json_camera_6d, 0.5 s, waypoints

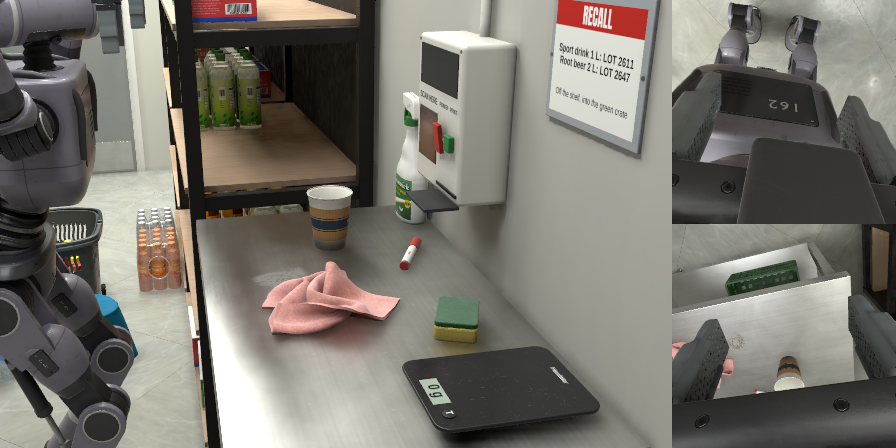R -403 -328 1392, 2 94 35, -17 -34 93, 94. L -431 -443 1676, 1 94 34, 21 33 -92, 94. Camera 562, -1 -94 -34
{"right": {"position": [-0.403, -0.328, 1.392], "rotation": [-0.985, 0.076, -0.156, -0.172, -0.338, 0.925], "gripper": 0.094}, "left": {"position": [-0.431, -0.443, 1.676], "rotation": [0.979, -0.077, 0.191, 0.206, 0.329, -0.921], "gripper": 0.094}}

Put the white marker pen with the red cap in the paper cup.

{"right": {"position": [-0.361, -0.294, 1.328], "rotation": [-0.913, 0.018, 0.409, 0.342, -0.513, 0.787], "gripper": 0.094}, "left": {"position": [-0.431, -0.443, 1.676], "rotation": [0.978, -0.077, 0.191, 0.206, 0.329, -0.921], "gripper": 0.094}}
